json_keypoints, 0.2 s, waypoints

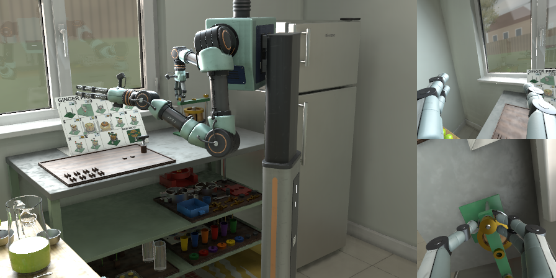R 578 -557 213, 0 0 -100, 71 -71 0, 34, tips 0 -26 146, 12 25 146, -12 25 147. L 548 250 373, 100 -2 8, -1 -98 -18, 126, tips 0 75 145, 12 -74 147, -12 -74 147. Base. Camera -517 1692 650, 37 -89 -26, -92 -38 -1
{"right": {"points": [579.1, -557.1, 333.2, 559.5, -538.5, 213.2, 597.5, -576.3, 213.1], "thumb": [0.0, -25.6, 145.8], "index": [11.5, 24.9, 146.2], "middle": [-11.5, 25.3, 147.1]}, "left": {"points": [428.9, 252.8, 363.2, 547.8, 178.0, 360.5, 549.1, 321.8, 386.2], "thumb": [0.0, 75.1, 145.4], "index": [11.5, -74.1, 146.5], "middle": [-11.5, -74.1, 146.5]}, "base": [0.0, 0.0, 0.000]}

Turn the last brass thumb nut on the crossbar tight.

{"right": {"points": [577.5, -558.4, 333.6, 550.9, -563.4, 213.7, 603.4, -554.4, 213.5], "thumb": [0.0, -24.8, 145.8], "index": [11.5, 25.0, 146.2], "middle": [-11.5, 24.6, 147.1]}, "left": {"points": [429.0, 252.6, 363.1, 547.8, 177.8, 360.7, 549.2, 321.7, 386.0]}, "base": [-0.6, -0.3, -0.001]}
